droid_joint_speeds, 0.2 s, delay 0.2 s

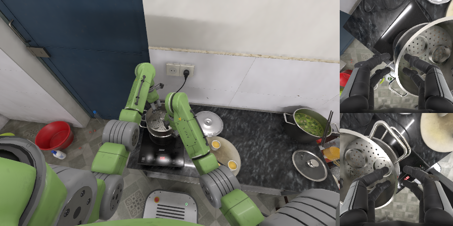R joints -32 -13 64 60 131 133 -63, 452 37 996, 8 6 -100, -69 -72 -9, 30, tips 18 -24 146, 18 23 146, -18 22 146, -18 -22 146. L joints -2 10 64 25 48 -126 93, 578 167 994, -5 -6 -100, -69 -72 8, 29, tips 18 23 146, 18 -21 146, -18 -21 146, -18 23 146. Torso joints 829. Base. Camera 105 10 1663, 55 7 -83, 12 -99 0

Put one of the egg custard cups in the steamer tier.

[0.00, -0.03, 0.07, -0.01, -0.05, 0.07, -0.05, 0.75, 0.000, -0.005, -0.002, 0.000, 0.000, 0.000, 0.000, 0.000, 0.000, 0.000, 0.000, 0.000, 0.00, -0.03, 0.10, -0.02, 0.05, -0.07, 0.05, 0.75, 0.000, 0.000, 0.000, 0.000, 0.000, 0.000, 0.000, 0.000, 0.000, 0.000, 0.000, 0.000, 0.001, 0.000, 0.000, 0.00]
